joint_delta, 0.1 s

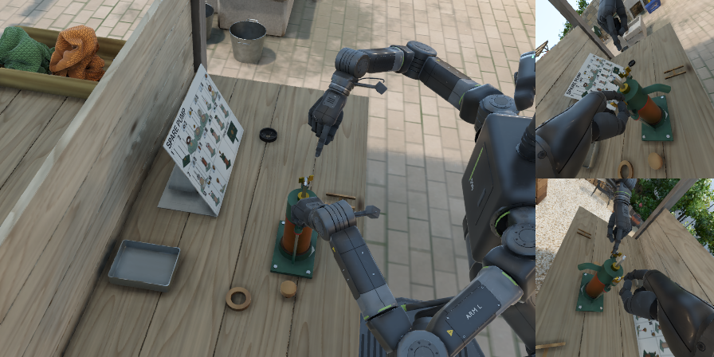R joints 84 57 -66 107 102 -66 -16, 457 -160 1057, 4 10 -99, 42 90 11, 0, tips 33 78 94, 29 110 121, 5 40 64, -10 38 58, -22 38 55. L joints 70 49 -58 109 88 -66 -10, 461 113 1002, 5 -10 -99, -43 90 -11, 0, tips 33 -78 94, 29 -114 120, 5 -40 64, -10 -38 59, -22 -37 54. Torso joints 293. Base. Camera 492 947 2000, 7 -70 -71, -99 -16 6

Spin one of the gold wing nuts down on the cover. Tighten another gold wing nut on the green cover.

R500499500499500500500500t500500501i500500500m500500501r500500500l500500500 L495515508493517496476500t500500500i501505502m500500500r500500501l500500500 B500500500
